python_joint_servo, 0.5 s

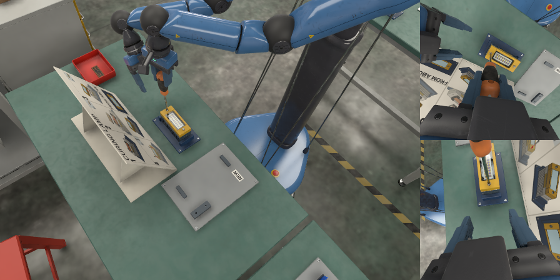R joints 26 21 67 32 -103 -113, 513 -296 952, 0 57 -82, 100 0 0, 68. L joints -43 46 53 1 -99 -121, 521 -202 1073, -1 -1 -100, -27 96 -1, 31. Torso joints 845. Base. Camera 844 347 1824, -35 -34 -88, -76 65 5
right.servo_j([0.450, 0.363, 1.175, 0.558, -1.793, -1.964])
right.gripper.move(0.068)
left.servo_j([-0.755, 0.805, 0.921, 0.010, -1.725, -2.107])
left.gripper.move(0.031)
torso.move(0.845)
base.move(0.000, 0.000, 0.000)

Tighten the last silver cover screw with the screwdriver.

right.servo_j([0.450, 0.363, 1.173, 0.558, -1.791, -1.965])
left.servo_j([-0.755, 0.809, 0.925, 0.007, -1.735, -2.073])
left.gripper.move(0.000)
